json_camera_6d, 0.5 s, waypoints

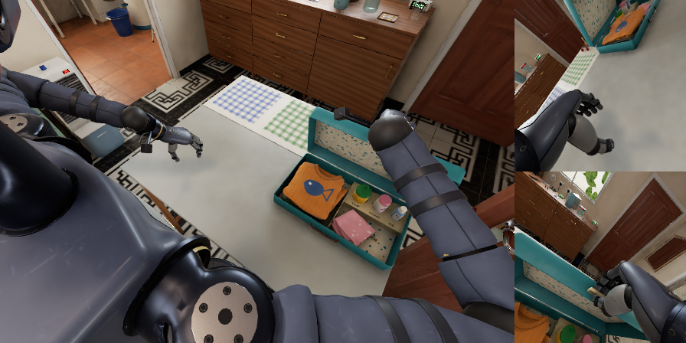R 325 -89 621, 19 35 92, 57 -80 19, 5, tips 16 39 123, 21 58 125, 4 59 125, -13 59 121, -27 57 109. L -255 -56 841, 1 57 82, -95 27 -18, 62, tips 15 -9 125, 21 -85 125, 4 -86 126, -12 -85 122, -27 -88 109. Base. Camera 765, -1 -58 -82
{"right": {"position": [0.325, -0.089, 0.621], "rotation": [-0.803, -0.485, 0.347, 0.566, -0.803, 0.187], "gripper": 0.005, "thumb": [0.016, 0.039, 0.123], "index": [0.021, 0.058, 0.125], "middle": [0.004, 0.059, 0.125], "ring": [-0.013, 0.059, 0.121], "little": [-0.027, 0.057, 0.109]}, "left": {"position": [-0.255, -0.056, 0.841], "rotation": [0.326, 0.773, -0.544, -0.945, 0.270, -0.182], "gripper": 0.062, "thumb": [0.015, -0.009, 0.125], "index": [0.021, -0.085, 0.125], "middle": [0.004, -0.086, 0.126], "ring": [-0.012, -0.085, 0.122], "little": [-0.027, -0.088, 0.109]}, "base": [0.000, 0.000, 0.000]}

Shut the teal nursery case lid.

{"right": {"position": [0.295, -0.052, 0.614], "rotation": [-0.804, -0.483, 0.348, 0.532, -0.845, 0.056], "gripper": 0.000, "thumb": [0.015, 0.046, 0.120], "index": [0.021, 0.052, 0.123], "middle": [0.004, 0.057, 0.124], "ring": [-0.012, 0.058, 0.121], "little": [-0.027, 0.056, 0.109]}, "left": {"position": [-0.255, -0.056, 0.840], "rotation": [0.326, 0.774, -0.544, -0.945, 0.270, -0.182], "gripper": 0.062, "thumb": [0.015, -0.009, 0.125], "index": [0.021, -0.085, 0.125], "middle": [0.004, -0.086, 0.126], "ring": [-0.012, -0.085, 0.122], "little": [-0.027, -0.087, 0.109]}, "base": [0.000, 0.000, 0.000]}
